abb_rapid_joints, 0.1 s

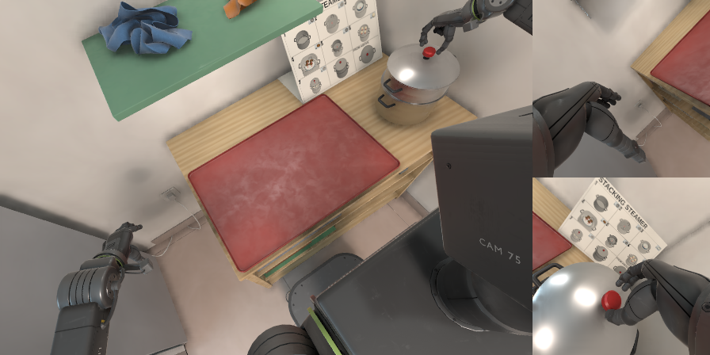R joints 81 91 -79 81 97 -55 -11, 480 -578 250, 1 2 -100, 100 0 1, 41, tips 13 13 105, 20 65 106, 5 66 105, -9 34 55, -18 33 50. L joints 124 99 -128 120 -110 48 -161, 449 405 208, 9 -1 -100, -99 14 -9, 81, tips 13 10 103, 18 -89 104, 3 -90 105, -11 -90 102, -24 -88 86. Torso joints 737. Base. Camera 133 146 793, 44 -15 -89, -53 -84 -13
T_ROB_R: MoveAbsJ [80.9,90.5,-79.3,81.4,97.5,-54.5,-11.1], vmax, fine, tool0;
T_ROB_R: g_MoveTo 40.6;
T_ROB_R: Set_thumb [12.7,12.6,104.6];
T_ROB_R: Set_index [20.0,65.4,105.7];
T_ROB_R: Set_middle [5.3,66.2,105.0];
T_ROB_R: Set_ring [-8.8,34.2,55.2];
T_ROB_R: Set_little [-18.2,32.9,49.8];
T_ROB_L: MoveAbsJ [123.6,99.4,-128.0,119.8,-109.7,47.9,-160.6], vmax, fine, tool0;
T_ROB_L: g_MoveTo 80.6;
T_ROB_L: Set_thumb [12.7,10.3,103.3];
T_ROB_L: Set_index [17.7,-89.0,104.3];
T_ROB_L: Set_middle [3.3,-89.5,105.2];
T_ROB_L: Set_ring [-10.5,-90.1,102.1];
T_ROB_L: Set_little [-23.7,-87.9,85.7];
Set_torso [736.8];
Set_base [0.0,0.0,0.0];

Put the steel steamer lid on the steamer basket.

T_ROB_R: MoveAbsJ [83.0,91.6,-76.0,87.3,96.1,-59.7,-8.7], vmax, fine, tool0;
T_ROB_R: g_MoveTo 40.4;
T_ROB_R: Set_thumb [12.7,12.0,104.6];
T_ROB_R: Set_middle [5.2,66.3,104.9];
T_ROB_R: Set_ring [-8.8,34.2,55.3];
T_ROB_R: Set_little [-18.1,33.0,49.5];
Set_base [0.0,-0.1,0.0];
